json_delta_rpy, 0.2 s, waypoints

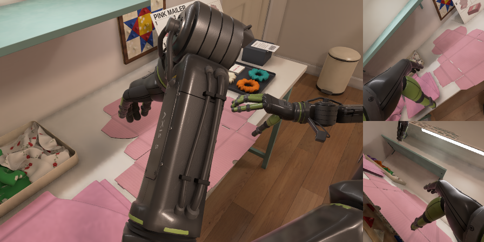R 387 -65 86, 65 42 -63, 53 34 78, 96, tips 15 -12 123, 21 106 124, 4 106 125, -13 107 122, -28 104 102. L 397 278 284, 0 0 -100, -100 8 0, 96, tips 15 10 123, 21 -105 125, 4 -105 125, -13 -105 122, -28 -104 103. Base. Camera 135 528 596, 50 -58 -64, -76 -65 0

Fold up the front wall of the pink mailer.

{"right": {"position": {"x": -27.2, "y": 16.2, "z": -30.0}, "rotation": {"roll": -0.8, "pitch": 0.7, "yaw": 0.1}, "thumb": {"thumb_x": -0.1, "thumb_y": 0.1, "thumb_z": 0.0}, "index": {"index_x": 0.0, "index_y": -0.1, "index_z": 0.0}, "middle": {"middle_x": 0.0, "middle_y": -0.1, "middle_z": 0.0}, "ring": {"ring_x": 0.0, "ring_y": -0.1, "ring_z": 0.0}, "little": {"little_x": 0.0, "little_y": -0.1, "little_z": 0.0}}, "left": {"position": {"x": 18.6, "y": -36.8, "z": -40.0}, "rotation": {"roll": -0.1, "pitch": -0.2, "yaw": -16.7}, "thumb": {"thumb_x": 0.1, "thumb_y": -1.7, "thumb_z": 1.1}, "index": {"index_x": 0.0, "index_y": 2.1, "index_z": 1.0}, "middle": {"middle_x": 0.0, "middle_y": 2.4, "middle_z": 0.0}, "ring": {"ring_x": 0.0, "ring_y": 1.6, "ring_z": 0.0}, "little": {"little_x": 0.0, "little_y": 1.5, "little_z": 0.7}}, "base": {"forward": 0.1, "left": 0.0, "turn_left": 0.0}}
